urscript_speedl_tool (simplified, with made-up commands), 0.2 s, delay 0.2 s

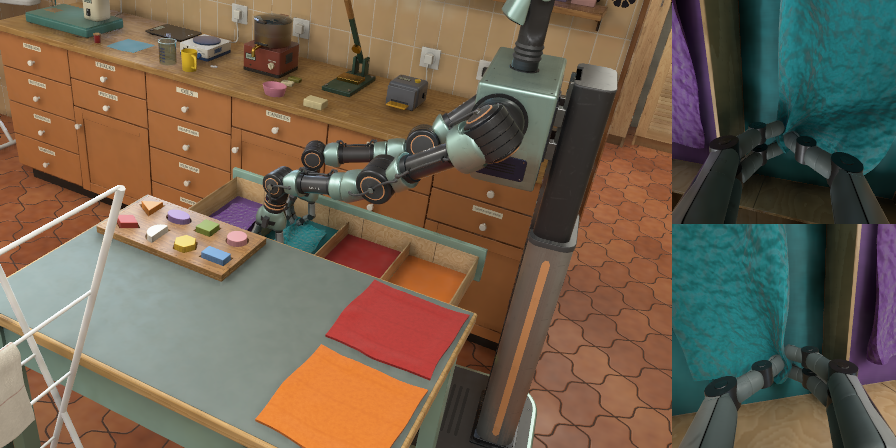R -25 1090 1804, -16 99 2, -88 -16 44, 0, tips 0 -8 143, 12 7 145, -12 8 145. L -109 1091 1636, -14 99 7, 88 16 -44, 0, tips 0 8 143, 12 -8 145, -12 -6 144. Base. Camera 1811, 5 52 85, 100 -9 0

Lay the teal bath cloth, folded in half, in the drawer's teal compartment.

right: speedl(in_tool([-0.003, -0.003, 0.000, 0.00, 0.00, 0.00]), a=5)
right: rq_move(255)
right: set_thumb([0.000, -0.013, 0.005])
right: set_index([0.000, 0.008, 0.001])
right: set_middle([0.000, 0.015, 0.006])
left: speedl(in_tool([0.000, 0.000, 0.000, 0.00, 0.00, 0.00]), a=5)
left: rq_move(255)
left: set_thumb([0.000, 0.007, 0.005])
left: set_index([0.000, -0.007, 0.006])
left: set_middle([0.000, -0.010, 0.002])
set_base([0.000, 0.000, 0.00])
